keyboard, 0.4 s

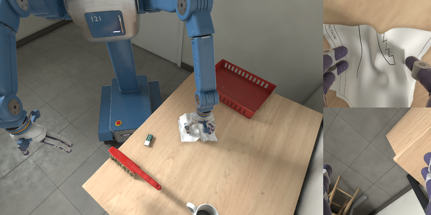R -417 600 275, 0 100 -2, 99 0 13, 126, tips 0 -75 146, 12 74 147, -12 74 147. L 161 754 435, 2 100 -1, -100 2 -4, 82, tips 0 50 146, 12 -49 147, -12 -50 147. Camera 799, -1 80 61, 100 2 0

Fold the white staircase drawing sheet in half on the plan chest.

L> f9 z2 thumb 0 10 0 index 0 -8 0 middle 0 -7 0
